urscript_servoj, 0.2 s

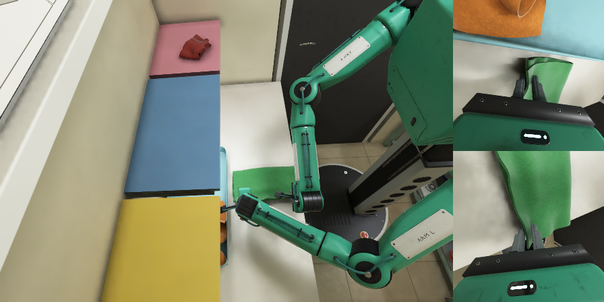R joints 59 -16 -112 64 64 -92 92, 421 132 44, 6 -42 -90, -3 -91 42, 16. L joints 38 27 -54 71 66 -64 28, 633 142 38, 7 -42 -90, 0 -91 42, 16. Torso joints 827. Base. Camera 631 468 1027, 6 -50 -86, -100 2 -8
servoj([1.0313, -0.2874, -1.9601, 1.1097, 1.1174, -1.6079, 1.6092]) # right
rq_move(219) # right
servoj([0.6586, 0.4649, -0.9508, 1.2372, 1.1470, -1.1117, 0.4859]) # left
rq_move(219) # left
set_torso([0.827])
set_base([0.000, 0.000, 0.0000])

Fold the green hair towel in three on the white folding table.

servoj([1.0371, -0.2902, -1.9553, 1.1147, 1.1217, -1.6152, 1.6109]) # right
servoj([0.6593, 0.4728, -0.9482, 1.2506, 1.1489, -1.1193, 0.4907]) # left
set_base([0.000, 0.000, 0.0003])
